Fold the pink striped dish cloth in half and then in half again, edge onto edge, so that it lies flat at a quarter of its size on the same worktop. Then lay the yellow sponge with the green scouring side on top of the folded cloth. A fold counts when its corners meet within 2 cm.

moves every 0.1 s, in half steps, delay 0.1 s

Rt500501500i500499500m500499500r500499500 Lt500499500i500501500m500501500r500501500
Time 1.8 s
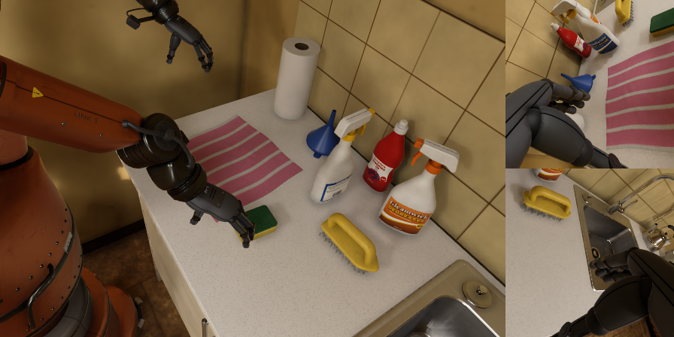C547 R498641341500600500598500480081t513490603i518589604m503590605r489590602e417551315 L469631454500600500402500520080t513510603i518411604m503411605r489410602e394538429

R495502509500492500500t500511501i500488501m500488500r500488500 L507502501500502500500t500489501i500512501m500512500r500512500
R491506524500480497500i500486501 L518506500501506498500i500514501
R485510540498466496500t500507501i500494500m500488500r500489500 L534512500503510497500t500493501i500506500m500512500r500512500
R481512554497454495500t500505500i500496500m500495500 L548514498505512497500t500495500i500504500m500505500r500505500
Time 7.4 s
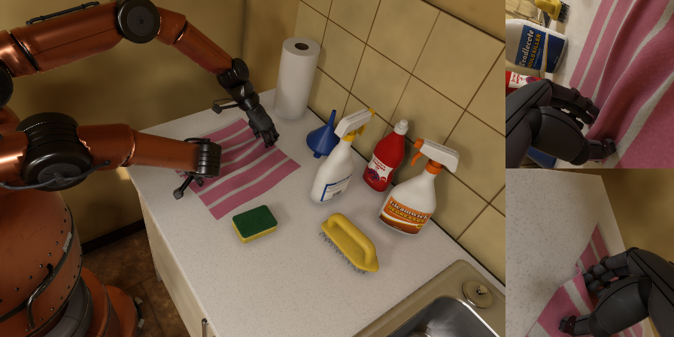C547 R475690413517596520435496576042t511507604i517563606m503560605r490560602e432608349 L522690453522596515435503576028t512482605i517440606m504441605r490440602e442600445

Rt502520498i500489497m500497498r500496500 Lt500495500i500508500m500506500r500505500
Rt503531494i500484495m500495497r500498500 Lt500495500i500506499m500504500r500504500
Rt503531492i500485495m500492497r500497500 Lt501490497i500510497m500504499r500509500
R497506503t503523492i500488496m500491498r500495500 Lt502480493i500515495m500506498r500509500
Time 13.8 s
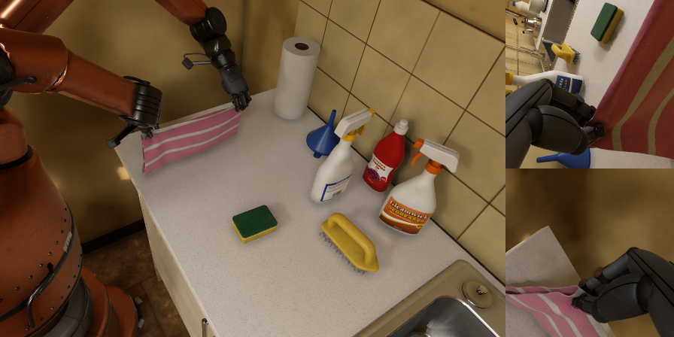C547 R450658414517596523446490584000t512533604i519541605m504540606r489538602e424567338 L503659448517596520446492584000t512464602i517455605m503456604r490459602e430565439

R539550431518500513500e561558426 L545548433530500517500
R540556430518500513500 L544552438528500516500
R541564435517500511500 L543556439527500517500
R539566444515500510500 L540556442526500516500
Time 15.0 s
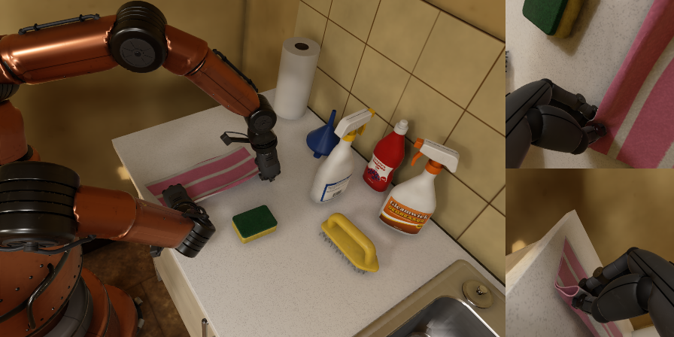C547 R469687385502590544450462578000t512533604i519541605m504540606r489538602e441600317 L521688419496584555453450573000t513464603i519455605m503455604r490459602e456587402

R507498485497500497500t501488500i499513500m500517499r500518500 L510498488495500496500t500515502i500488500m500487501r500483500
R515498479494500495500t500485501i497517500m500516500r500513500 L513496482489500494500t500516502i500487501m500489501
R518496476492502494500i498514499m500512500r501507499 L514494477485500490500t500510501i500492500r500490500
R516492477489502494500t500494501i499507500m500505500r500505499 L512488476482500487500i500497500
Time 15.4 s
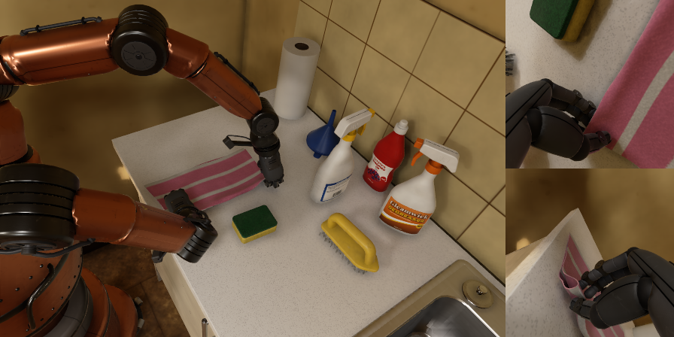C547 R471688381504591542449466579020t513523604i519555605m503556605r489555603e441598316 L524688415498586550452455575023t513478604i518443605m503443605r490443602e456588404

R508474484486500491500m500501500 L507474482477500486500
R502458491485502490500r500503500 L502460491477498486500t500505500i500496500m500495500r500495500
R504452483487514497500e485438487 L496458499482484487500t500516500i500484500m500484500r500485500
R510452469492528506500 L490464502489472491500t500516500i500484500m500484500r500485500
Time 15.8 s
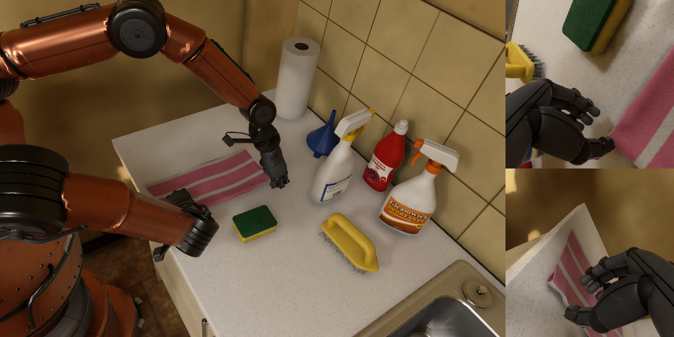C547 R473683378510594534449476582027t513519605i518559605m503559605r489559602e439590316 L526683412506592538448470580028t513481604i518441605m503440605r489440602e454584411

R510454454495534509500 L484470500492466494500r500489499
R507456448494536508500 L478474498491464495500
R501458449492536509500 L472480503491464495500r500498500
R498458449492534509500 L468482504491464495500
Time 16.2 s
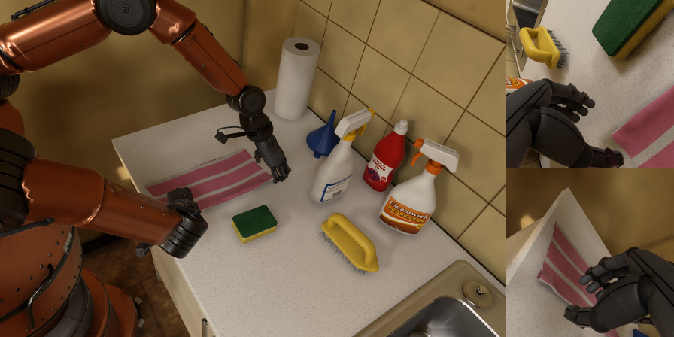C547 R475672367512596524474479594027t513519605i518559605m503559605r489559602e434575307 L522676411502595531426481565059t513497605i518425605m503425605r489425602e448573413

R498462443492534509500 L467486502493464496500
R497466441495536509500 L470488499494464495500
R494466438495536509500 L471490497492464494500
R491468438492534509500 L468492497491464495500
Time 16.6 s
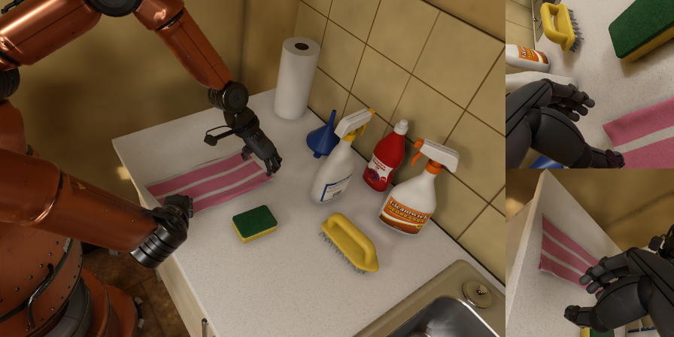C547 R475664355511598517502483598027t513519605i518559605m503559605r489559602e427564300 L515673412498597526411487543060t513497604i518425605m503425605r489424602e444566413

R491472438492534509500 L466496498491464495500
R493476440494536508500 L466498498494464495500
R493480437494536508500 L464498499494464495500e484486516
R494482435492534509500 L466498498492466494500
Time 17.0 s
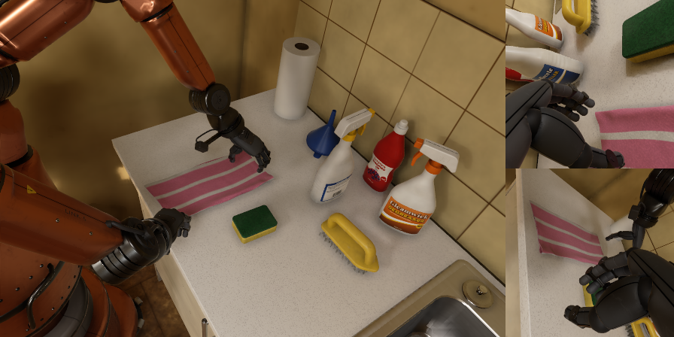C547 R473658343508599510526488596027t513519605i518559605m503559605r489559602e421557297 L508672411496598520402492520060t513497604i518425605m503425605r489424602e442563414

R492486434492534509500 L466500500491464495500
R491494438492536509500e471480479 L467502499491464495500
R493506452494536508500e483490483 L467504496493464496500
R496516471494532508500e495498493 L468508494494466495500
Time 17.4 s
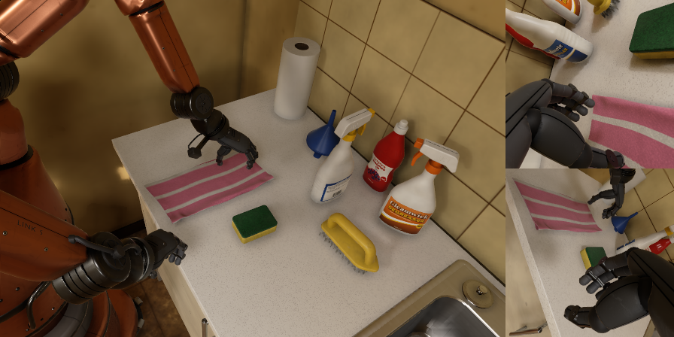C547 R471656327503600503554496584027t513519605i518559605m503559605r489559602e413551292 L500673410496599512401497490060t513497604i518425605m503425605r489424602e439561418

R499512489496520505500 L470510499492466494500
L472514500491464495500
R500500500 L473518498491464495500
L476520498494466495500
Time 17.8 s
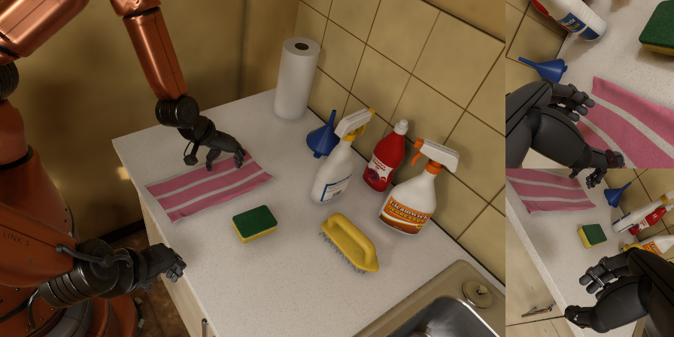C547 R471658324500600500564500577027t513519605i518559605m503559605r489559602e413551291 L495675410498600506405500467060t513497604i518425605m503425605r489424602e439561419

L484520500495472496500
L492518501495478496500
L497510500497488497500
hold
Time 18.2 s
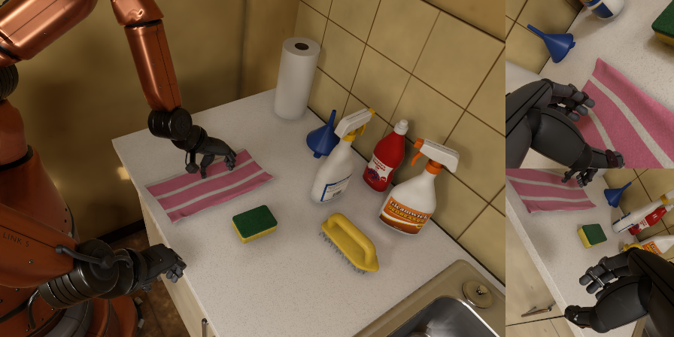C547 R471658324500600500564500577027t513519605i518559605m503559605r489559602e413551291 L491679409501600501415501447060t513497604i518425605m503425605r489424602e442565418

hold
L490514500
L483528499
L484536497
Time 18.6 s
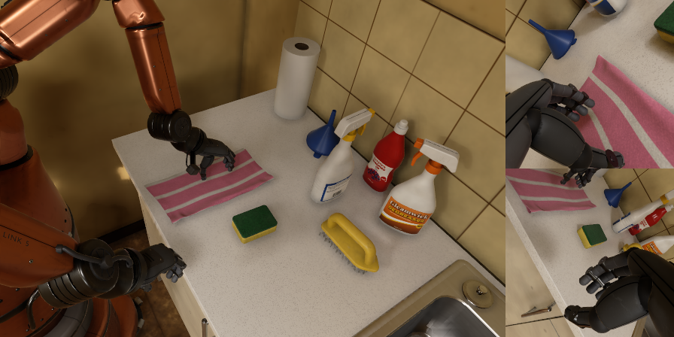C547 R471658324500600500564500577027t513519605i518559605m503559605r489559602e413551291 L490681409501600500416501446060t513497604i518425605m503425605r489424602e442566418

L488536495
L493530496
L497526497
L498518499
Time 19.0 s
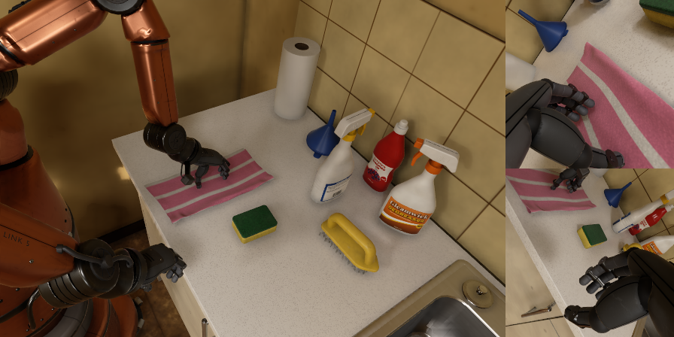C547 R471658324500600500564500577027t513519605i518559605m503559605r489559602e413551291 L488688409501600500416501446060t513497604i518425605m503425605r489424602e446572419

L500512500
hold
hold
Lt500495500i500503500m500502500r500507500
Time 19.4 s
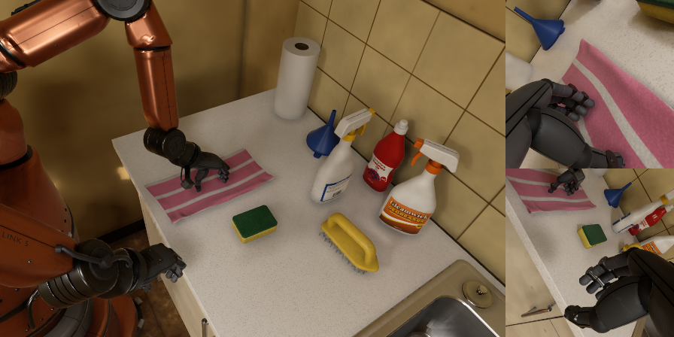C547 R471658324500600500564500577027t513519605i518559605m503559605r489559602e413551291 L488690408501600500416501446060t513497604i518425605m503425605r489424602e447574419

Lt501483500i500509500m500505500
Lt502472497i499515499m500508499
Lt502469495i499517499m500510499r500504500
Lt502473493i500516498m500511499r500507500
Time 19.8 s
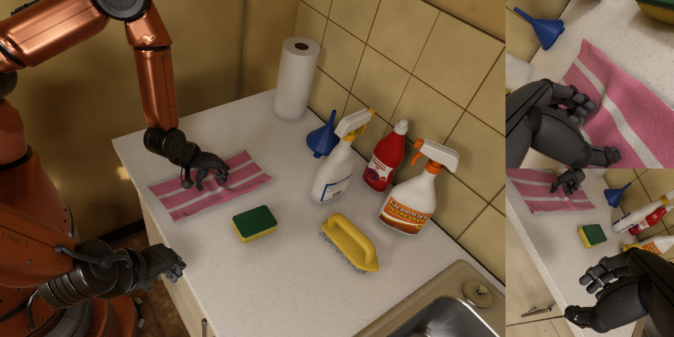C547 R471658324500600500564500577027t513519605i518559605m503559605r489559602e413551291 L487690408501600500416501446035t513481604i517436605m503431604r489431602e447574419

Lt501487496i500512498m500511499r500511500
Lt500499500i500506499m500508500r500511500
Lt499506503i500502500r500510500
Lt499507503i500500501
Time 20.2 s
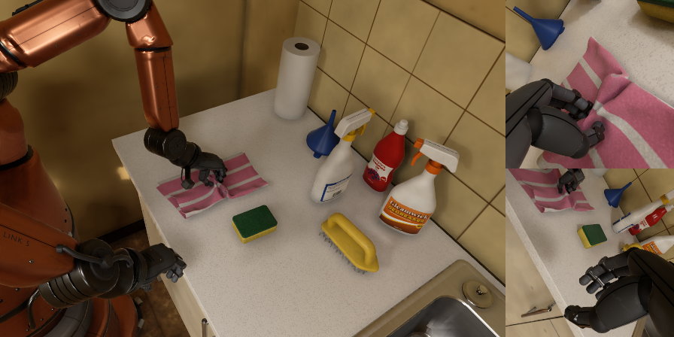C547 R471658324500600500564500577027t513519605i518559605m503559605r489559602e413551291 L488691408501600500416501446006t514463599i517448603m503442603r489441602e447574419

Lt499508503i500497501m500500501r500502500
Lt499510503i500494502m500497502r500496500
Lt499512502i500492501m500496501r500493500
Lt499511502i501492501m500496501
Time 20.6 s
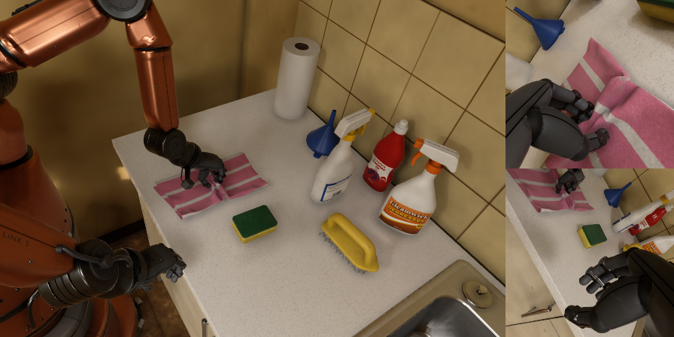C547 R471658324500600500564500577027t513519605i518559605m503559605r489559602e413551291 L488691408501600501416501446014t513472603i517447604m503443604r489445602e447574419

Lt500510501i501493501m500496501
Lt500509501i501495501
Lt500509501i500496501
Lt500499501i500503501m500504501r500505500
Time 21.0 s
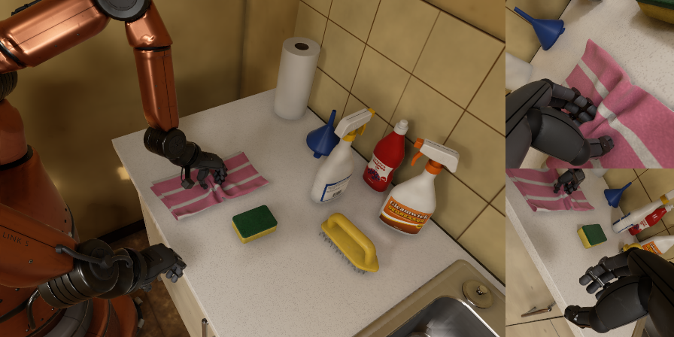C547 R471658324500600500564500577027t513519605i518559605m503559605r489559602e413551291 L488690408501600500416501446028t513480604i518440605m503439605r489439603e447574419

Lt500496500i500505500m500505500
Lt500490500i500506500m500505500r500506500
Lt500494500i500507500m500506500r500506500
Lt500495500i500506500m500505500r500506500
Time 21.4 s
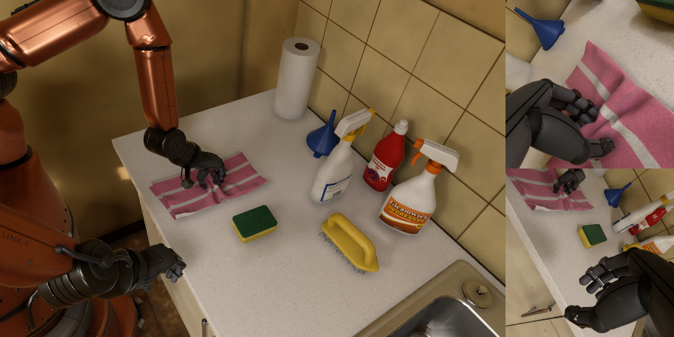C547 R471658324500600500564500577027t513519605i518559605m503559605r489559602e413551291 L488690408501600500416501446021t512478605i518444606m503444605r489445603e447574419

Lt500496500i500507500m500506500r500506500
Lt500495500i500507500m500506500r500506500
Lt501495500i500507500m500506500r500506499
Lt501494500i500507500m500506500r500506499
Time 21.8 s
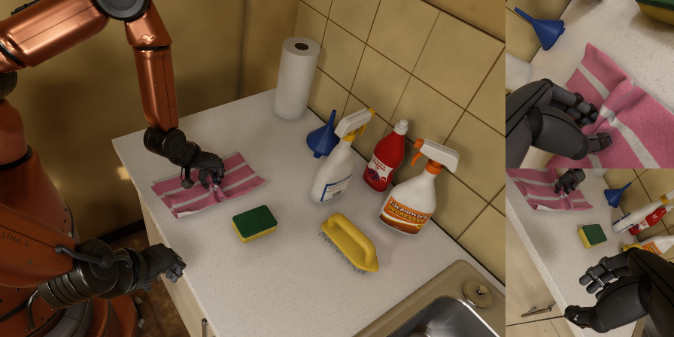C547 R471658324500600500564500577027t513519605i518559605m503559605r489559602e413551291 L488690408501600500416501446011t512474605i518451606m503450606r489451603e447574419

Lt500494500i500507499m500506500r500506500
Lt500494500i500507498m500506500r500505500
Lt500498499m500506499r500505500
Lt500496499i500503499
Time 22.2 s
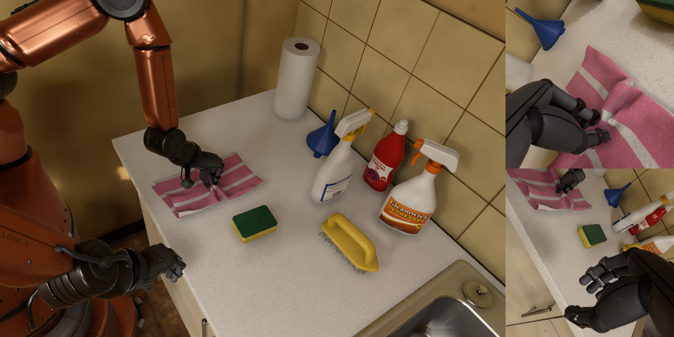C547 R471658324500600500564500577027t513519605i518559605m503559605r489559602e413551291 L488690408501600500416501446001t512471606i518458606m503456606r489459602e447574419

Lt501487496i499507497m501503498
Lt503476492i498512495m501505497
Lt504467485i497517492m501508495
Li497517491
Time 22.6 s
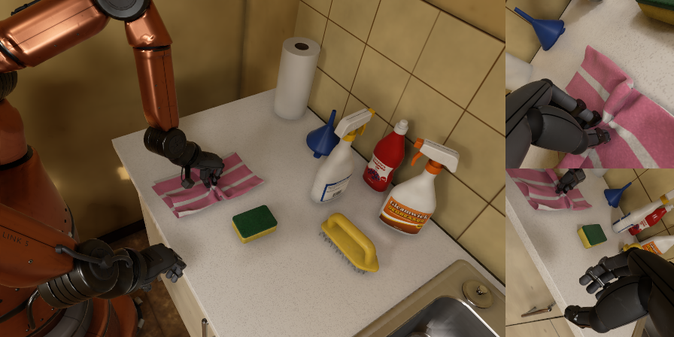C547 R471658324500600500564500577027t513519605i518559605m503559605r489559602e413551291 L488690408501600500416501446000t512470605i519459605m504458606r489462602e447574419

Lt504468484i497518491m501509495
hold
hold
hold
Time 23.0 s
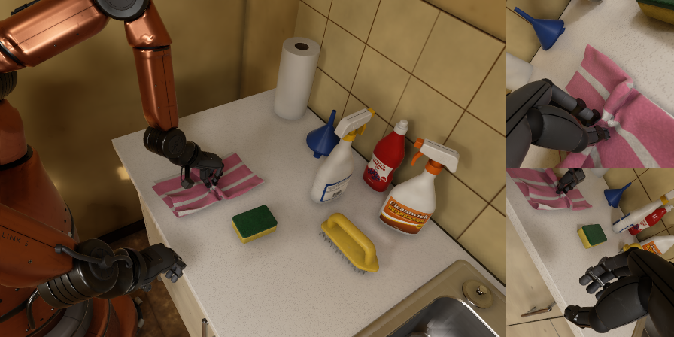C547 R471658324500600500564500577027t513519605i518559605m503559605r489559602e413551291 L488690408501600500416501446000t513469605i518457606m507458605r489462602e447574419

hold
L497476500
L496442499e469450503
L494416498
L490406497
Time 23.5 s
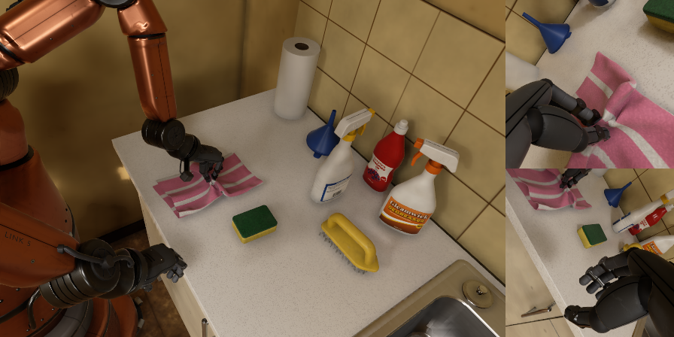C547 R471658324500600500564500577027t513519605i518559605m503559605r489559602e413551291 L487682408501600500416501446000t513469605i518457606m507457606r489462602e444569419

L482400490
L473404480499500502500
L460416470496500507500
L450434463493500515500
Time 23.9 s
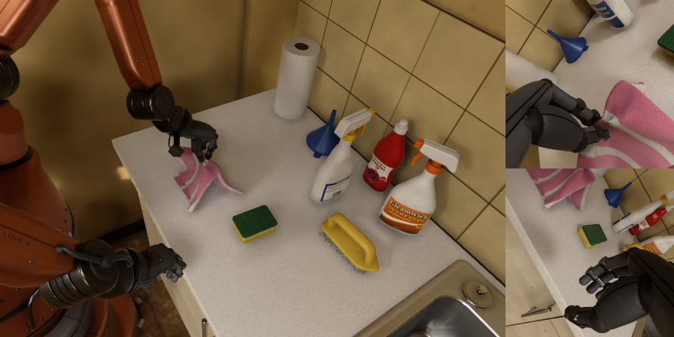C547 R471658324500600500564500577027t513519605i518559605m503559605r489559602e413551291 L481659404499600499416499446000t513469605i518457606m507457606r489462602e426548417

L441456461489500519500
L437474460486500520500
L437488463485500521500
L440496469485500524500
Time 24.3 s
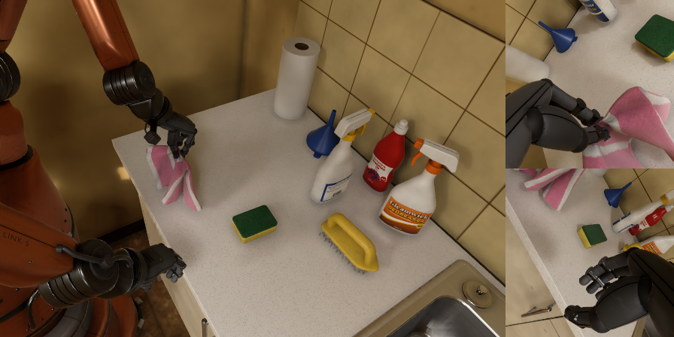C547 R471658324500600500564500577027t513519605i518559605m503559605r489559602e413551291 L469653396487599491417484447000t513469605i518457606m507457606r489462602e417542416

L451502472485500524500
L465504476488500521500
L482502487491500514500
hold
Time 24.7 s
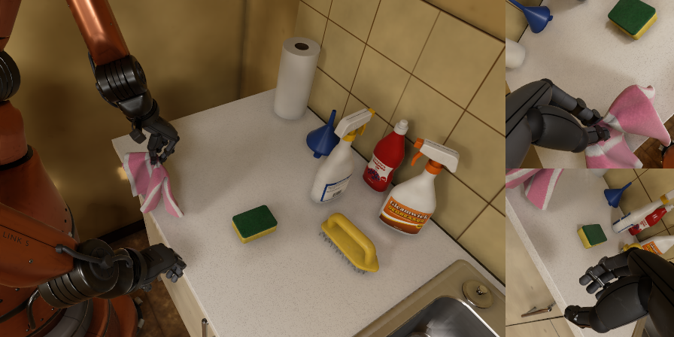C547 R471658324500600500564500577027t513519605i518559605m503559605r489559602e413551291 L459653390471594482421466450000t513469605i518457606m507457606r489462602e414541417

L500500500
hold
hold
hold
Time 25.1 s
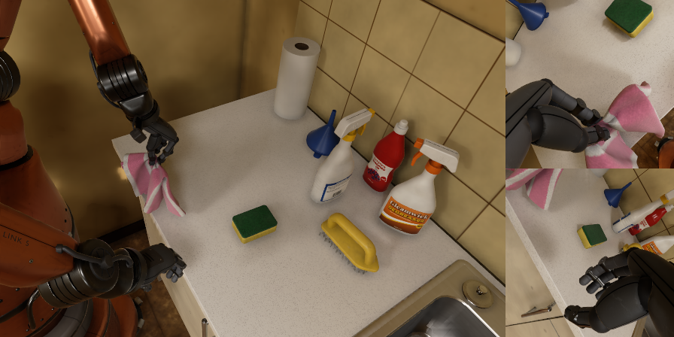C547 R471658324500600500564500577027t513519605i518559605m503559605r489559602e413551291 L459653390470594481421465450000t513469605i518457606m507457606r489462602e414541417

hold
hold
hold
hold
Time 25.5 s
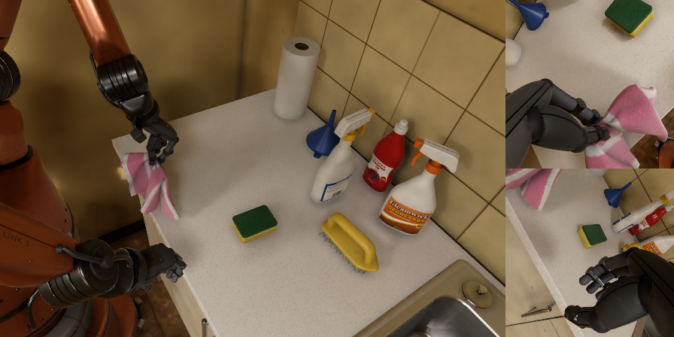C547 R471658324500600500564500577027t513519605i518559605m503559605r489559602e413551291 L459653390470594481421465450000t513469605i518457606m507457606r489462602e414541417

hold
hold
hold
hold
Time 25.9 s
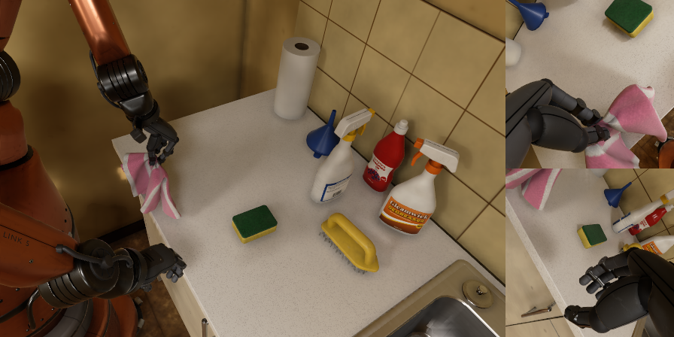C547 R471658324500600500564500577027t513519605i518559605m503559605r489559602e413551291 L459653390470594481421465450000t513469605i518457606m507457606r489462602e414541417

hold
hold
hold
hold
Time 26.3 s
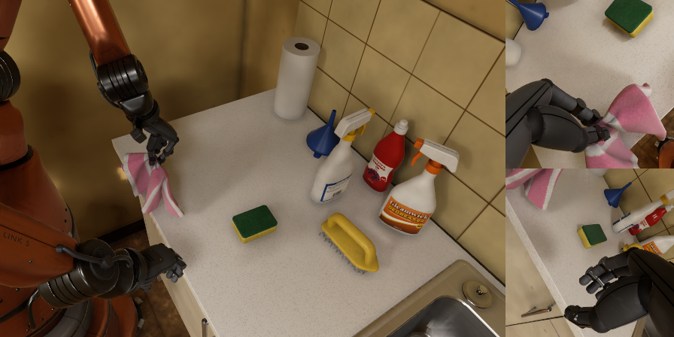C547 R471658324500600500564500577027t513519605i518559605m503559605r489559602e413551291 L459653390470594481421465450000t513469605i518457606m507457606r489462602e414541417

hold
hold
hold
hold
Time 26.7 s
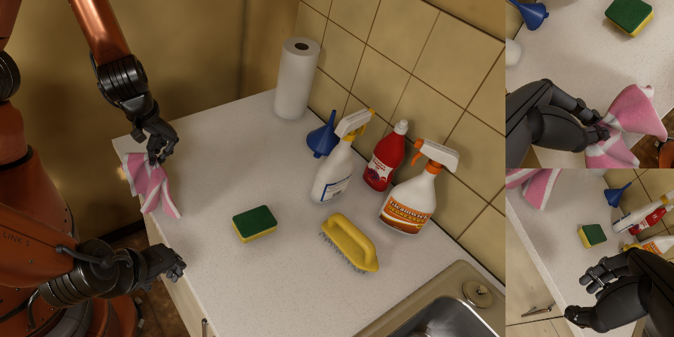C547 R471658324500600500564500577027t513519605i518559605m503559605r489559602e413551291 L459653390470594481421465450000t513469605i518457606m507457606r489462602e414541417

hold
hold
hold
hold
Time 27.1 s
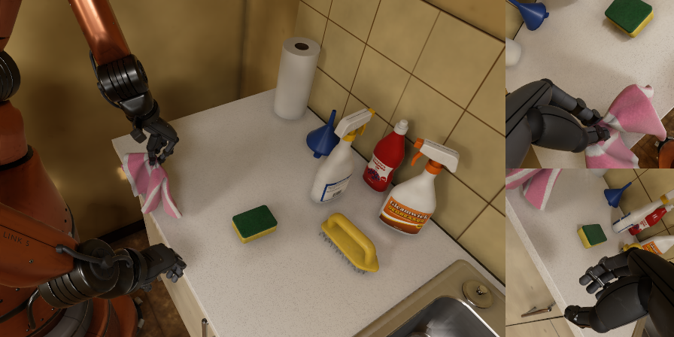C547 R471658324500600500564500577027t513519605i518559605m503559605r489559602e413551291 L459653390470594481421465450000t513469605i518457606m507457606r489462602e414541417

hold
hold
hold
hold
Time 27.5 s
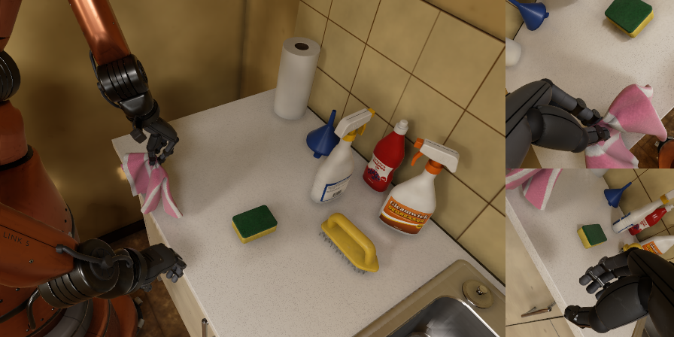C547 R471658324500600500564500577027t513519605i518559605m503559605r489559602e413551291 L459653390470594481421465450000t513469605i518457606m507457606r489462602e414541417

hold
hold
hold
hold
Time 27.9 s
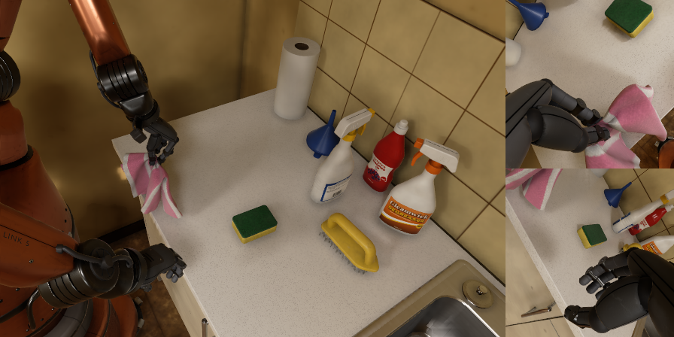C547 R471658324500600500564500577027t513519605i518559605m503559605r489559602e413551291 L459653390470594481421465450000t513469605i518457606m507457606r489462602e414541417

hold
hold
L514500509499500502500
L530504520499500504500
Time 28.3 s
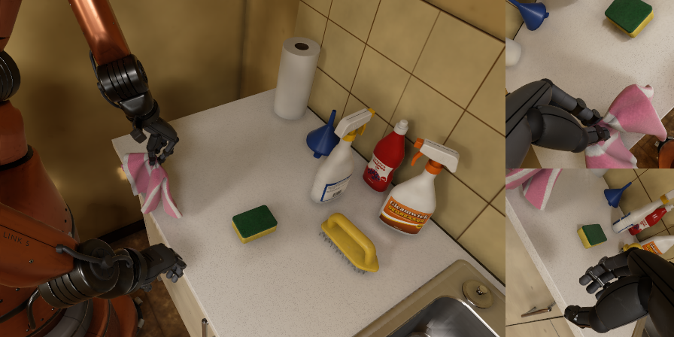C547 R471658324500600500564500577027t513519605i518559605m503559605r489559602e413551291 L459653390470593481421464450000t513469605i518457606m507457606r489462602e414541417

L545510530496500507500
L556516536494500511500
L559526539493500512500
L557536537491500514500
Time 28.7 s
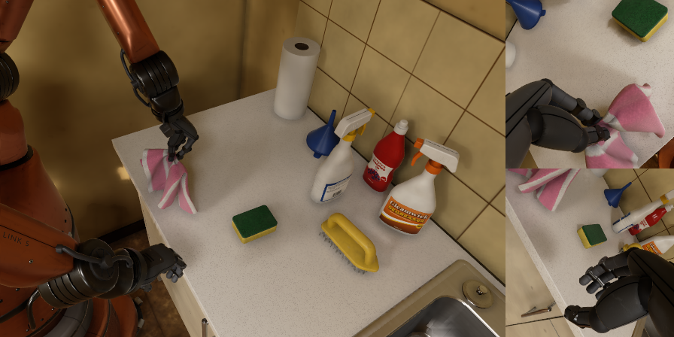C547 R471658324500600500564500577027t513519605i518559605m503559605r489559602e413551291 L470656397464591478424458451000t513469605i518457606m507457606r489462602e419545420

L556544536491500514500
L556548536490500512500
L558552540490500512500
L559554541491500514500
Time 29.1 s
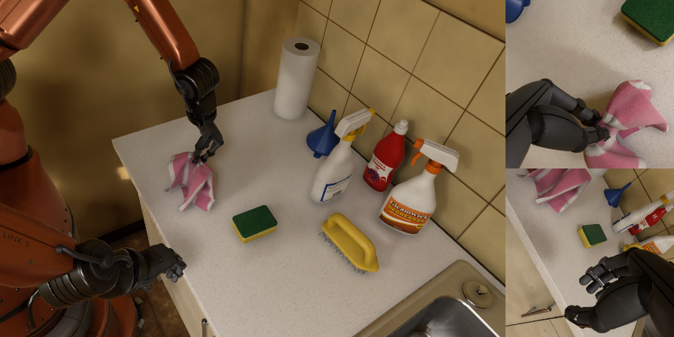C547 R471658324500600500564500577027t513519605i518559605m503559605r489559602e413551291 L484667406454584470429445455000t513469605i518457606m507457606r489462602e434561427

L559556536493500512500
L555556530494500508500
L549554528
L545550524
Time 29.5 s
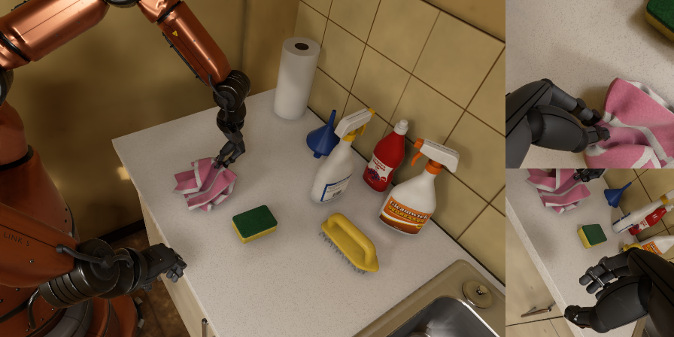C547 R471658324500600500564500577027t513519605i518559605m503559605r489559602e413551291 L496679413448579467433438458000t513469605i518457606m507457606r489462602e444578432

L535540521
L527530517
L518520513
L512512507t503469485
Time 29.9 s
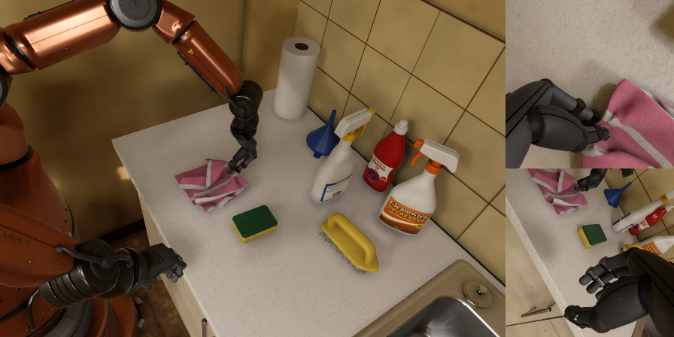C547 R471658324500600500564500577027t513519605i518559605m503559605r489559602e413551291 L502686417448579467433439458000t513469605i518457606m507457606r489462602e447587432

L508504506t502479491i499510495m497503497r499494501
L508498506501500498500t500499498i500494500m497492500r499486501
L512496510505500494500t499513499i499483500m498484500r500477500
L521494515507500488500t499517500i500481500m498486500r501485500
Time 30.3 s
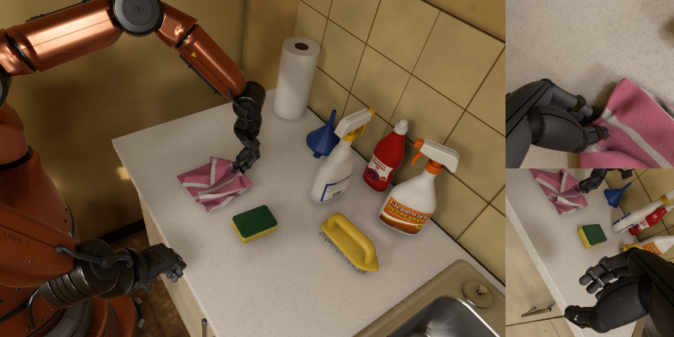C547 R471658324500600500564500577027t513519605i518559605m503559605r489559602e413551291 L504687418449580467433440457002t513468604i519454606m505453605r488453603e448589432

L529490519511500483500t499516500i499484499m499487499r502492499
L529484519515500479500t500507500i499493499m499493500r501495499
L518468513516500474500i499499500
L506452505517504473500t500504500i500497500m500495500r500493500
